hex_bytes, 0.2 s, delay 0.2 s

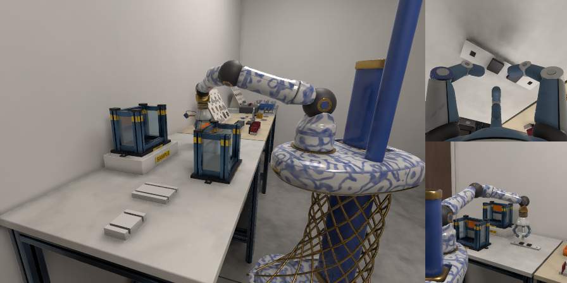R -51 301 1154, 0 100 0, 31 0 95, 44, tips 0 -30 133, 26 15 133, -26 15 132. Base. Camera 355, 0 28 96, 100 -1 0

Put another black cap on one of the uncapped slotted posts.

8007FD8DA800800800B15800800800800800800800800800800800800
